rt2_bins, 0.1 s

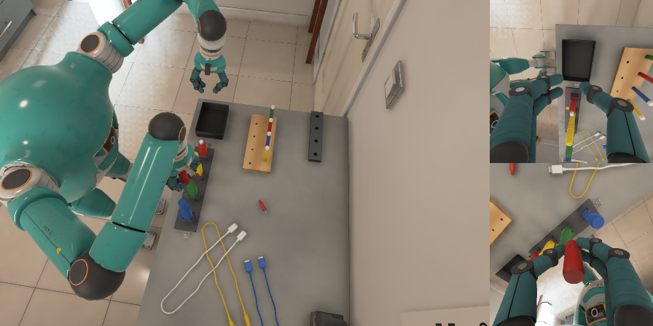R 438 -110 190, 0 0 -100, -59 -81 0, 16, tips 0 -17 145, 12 15 146, -12 17 146. L 437 207 196, -12 0 -99, 99 0 -12, 24, tips 0 21 146, 12 -20 146, -12 -20 146. Base. Camera 639 -433 948, -6 46 -89, 99 15 2

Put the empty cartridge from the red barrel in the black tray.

0 128 128 128 128 128 128 255 128 128 128 128 128 128 128 129 128 128 109 127 128 128 128 205 128 128 128 128 128 128 128 128 128 128 128 128
